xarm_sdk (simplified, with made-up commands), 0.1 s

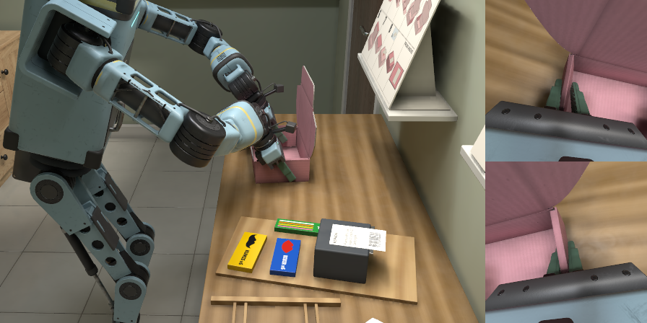R 538 -110 21, 55 0 -84, 0 -100 0, 10. L 541 110 38, 58 1 -81, 1 -100 0, 18. Base. Camera 344 -1471 770, 4 89 -46, 100 -5 -1
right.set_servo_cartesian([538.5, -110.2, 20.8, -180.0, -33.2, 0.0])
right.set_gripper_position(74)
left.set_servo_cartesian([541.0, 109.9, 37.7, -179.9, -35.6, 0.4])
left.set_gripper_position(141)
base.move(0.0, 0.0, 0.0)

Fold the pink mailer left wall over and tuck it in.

right.set_servo_cartesian([540.4, -110.1, 6.4, -180.1, -34.9, -0.2])
right.set_gripper_position(68)
left.set_servo_cartesian([541.7, 113.1, 34.8, -180.0, -35.1, 0.4])
left.set_gripper_position(71)
